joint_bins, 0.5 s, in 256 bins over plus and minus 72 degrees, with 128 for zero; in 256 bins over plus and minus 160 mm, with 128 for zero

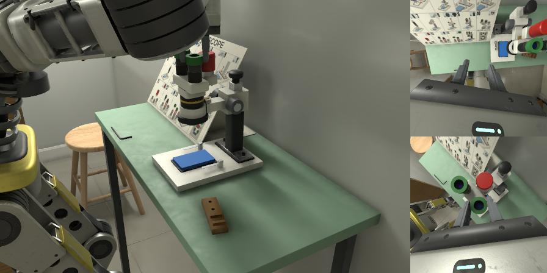R joints 114 64 -94 130 106 -66 5, 365 -132 290, 24 44 -87, 89 -46 1, 36. L joints 119 36 -82 134 -76 91 -93, 307 80 323, 34 -7 -94, -21 -98 0, 42. Torso joints 402. Base. Camera 78 -847 484, 36 82 -44, 92 -40 -1

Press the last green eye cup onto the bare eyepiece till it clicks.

128 128 128 128 128 128 128 117 128 128 128 128 128 128 128 98 128 128 128 128
